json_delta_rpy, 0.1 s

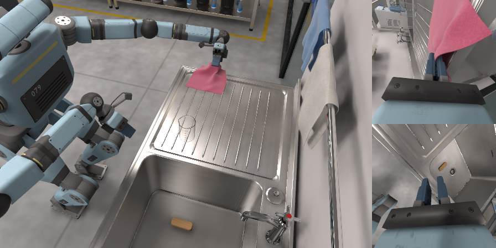R 557 -119 1035, 61 11 -79, 74 -45 50, 17. L 755 493 943, 2 -93 -37, -1 37 -93, 2. Camera 944 -663 1831, -19 62 -76, 96 29 0

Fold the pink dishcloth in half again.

{"left": {"position": {"x": -1.6, "y": -5.9, "z": 4.8}, "rotation": {"roll": 4.2, "pitch": -0.2, "yaw": 0.0}, "grip": 0.00}}
